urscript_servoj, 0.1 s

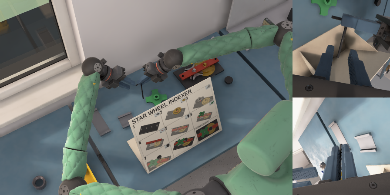R joints 85 38 -93 112 -106 41 102, 764 58 191, 29 64 -71, -28 -65 -70, 4. L joints 54 37 -41 100 -75 97 32, 747 124 240, -31 -64 -70, -29 -64 71, 26. Torso joints 730. Base. Camera -133 554 1647, 47 -27 -84, -52 -85 -1
servoj([1.4851, 0.6582, -1.6285, 1.9462, -1.8509, 0.7228, 1.7875]) # right
rq_move(245) # right
servoj([0.9384, 0.6415, -0.7198, 1.7370, -1.3020, 1.6845, 0.5547]) # left
rq_move(196) # left
set_torso([0.730])
set_base([0.000, 0.000, 0.0000])

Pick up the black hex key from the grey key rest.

servoj([1.5085, 0.6826, -1.6470, 1.9490, -1.7993, 0.7407, 1.6078]) # right
rq_move(255) # right
servoj([0.9512, 0.6463, -0.7146, 1.7266, -1.2902, 1.6974, 0.5519]) # left
